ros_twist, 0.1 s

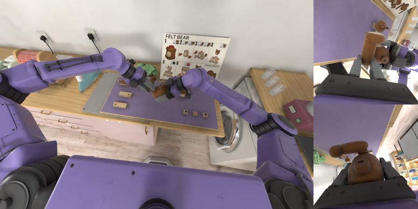R 482 32 147, 0 77 -64, -100 1 0, 79. L 476 77 186, -1 -65 -76, 0 -76 65, 27. Base. Head 6 58. Camera 119 7 615, 53 5 -85, 10 -99 0

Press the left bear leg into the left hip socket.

right_twist: {linear: {x: 0.000, y: 0.000, z: 0.000}, angular: {x: 0.00, y: 0.00, z: 0.00}}
right_gripper: {position: 0.069}
left_twist: {linear: {x: -0.003, y: -0.005, z: -0.004}, angular: {x: 0.00, y: 0.00, z: 0.00}}
left_gripper: {position: 0.000}
cmd_vel: {linear: {x: 0.000, y: 0.000}, angular: {z: 0.00}}
head: {pan: 0.00, tilt: 0.00}
